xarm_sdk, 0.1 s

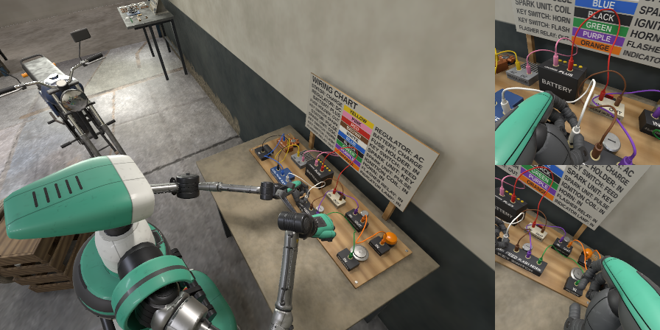R 531 -323 222, 2 8 -100, 97 -26 0, 11, tips 18 28 107, 17 65 108, 7 44 74, -10 40 66, -21 40 59. L 710 -146 67, 36 -60 -72, -88 -48 -4, 0, tips 18 -35 106, 19 -55 107, 7 -45 63, -10 -43 56, -22 -41 51. Base. Camera 159 -554 984, 38 59 -72, 79 -61 -8
right.set_servo_cartesian([531.1, -322.8, 222.3, 180.0, -5.0, 75.0])
right.set_gripper_position(101)
right.move_thumb(17.6, 28.2, 106.5)
right.move_index(17.4, 65.5, 108.0)
right.move_middle(6.7, 43.9, 73.8)
right.move_ring(-9.7, 40.3, 66.1)
right.move_little(-20.9, 39.6, 59.3)
left.set_servo_cartesian([709.7, -146.3, 67.0, -177.2, -44.1, -63.1])
left.set_gripper_position(0)
left.move_thumb(18.0, -34.7, 105.8)
left.move_index(18.9, -54.6, 107.1)
left.move_middle(6.6, -44.5, 62.8)
left.move_ring(-9.8, -42.9, 56.2)
left.move_little(-21.7, -41.5, 51.2)
base.move(0.0, 0.0, 0.0)

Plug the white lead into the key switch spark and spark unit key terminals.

right.set_servo_cartesian([531.1, -323.2, 222.2, 180.0, -5.0, 75.0])
right.set_gripper_position(103)
right.move_thumb(17.5, 28.2, 106.5)
right.move_index(17.3, 65.4, 107.9)
right.move_middle(6.7, 44.0, 73.5)
right.move_ring(-9.8, 40.6, 65.6)
right.move_little(-20.7, 39.6, 59.4)
left.set_servo_cartesian([712.2, -148.5, 63.4, -178.5, -43.9, -62.1])
left.move_thumb(19.9, -51.5, 97.0)
left.move_index(23.4, -37.1, 94.4)
left.move_middle(6.6, -44.6, 62.7)
left.move_ring(-9.9, -43.1, 56.0)
left.move_little(-21.3, -41.5, 51.2)
